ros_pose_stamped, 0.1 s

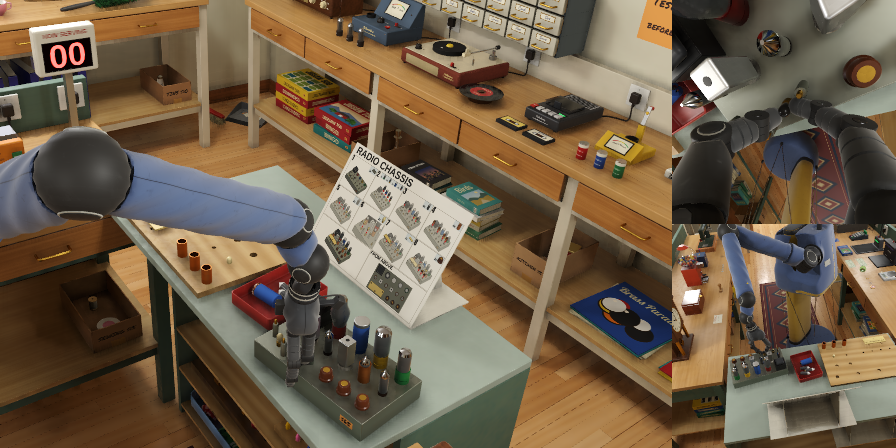R 148 -871 81, 21 9 -97, -94 -25 -23, 35, tips 0 -14 174, 15 15 176, -15 72 178. Base. Camera -1025 -982 1127, 85 3 -53, 8 -99 6
pose: {position: {x: 0.1475, y: -0.8714, z: 0.0810}, orientation: {x: -0.788, y: 0.605, z: -0.056, w: 0.102}}
gripper: {position: 0.0347}
thumb: {thumb_x: 0.0000, thumb_y: -0.0138, thumb_z: 0.1744}
index: {index_x: 0.0152, index_y: 0.0146, index_z: 0.1760}
middle: {middle_x: -0.0152, middle_y: 0.0723, middle_z: 0.1782}
base: {forward: 0.0000, left: 0.0000, turn_left: 0.000}

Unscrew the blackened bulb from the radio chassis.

pose: {position: {x: 0.1457, y: -0.8721, z: 0.0808}, orientation: {x: -0.787, y: 0.606, z: -0.056, w: 0.102}}
thumb: {thumb_x: 0.0000, thumb_y: -0.0188, thumb_z: 0.1744}
index: {index_x: 0.0152, index_y: 0.0186, index_z: 0.1750}
middle: {middle_x: -0.0152, middle_y: 0.0723, middle_z: 0.1781}
base: {forward: 0.0000, left: -0.0001, turn_left: 0.000}
